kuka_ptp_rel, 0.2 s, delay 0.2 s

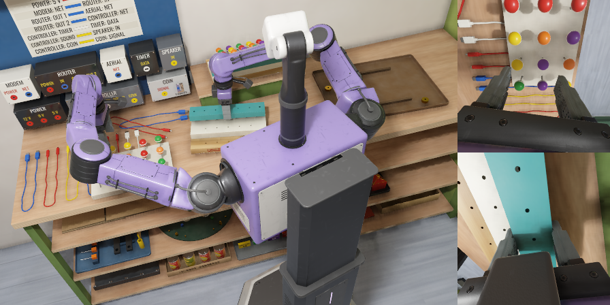R joints 110 15 62 81 -42 -85 20, 541 -36 88, 1 0 -100, 89 -46 0, 52. L joints 128 54 47 79 82 101 -131, 561 400 170, 0 0 -100, -90 44 0, 66. Torso joints 705. Base. Camera -591 426 1159, 64 -25 -73, -46 -89 -9

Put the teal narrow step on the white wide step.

R: PTP_REL {A1 -1.28, A2 -0.45, A3 -0.59, A4 -0.59, A5 -0.64, A6 0.98, A7 -0.56}
R: GRIP(40.0)
L: PTP_REL {A1 -0.06, A2 -0.06, A3 0.01, A4 -0.10, A5 0.03, A6 -0.01, A7 -0.04}
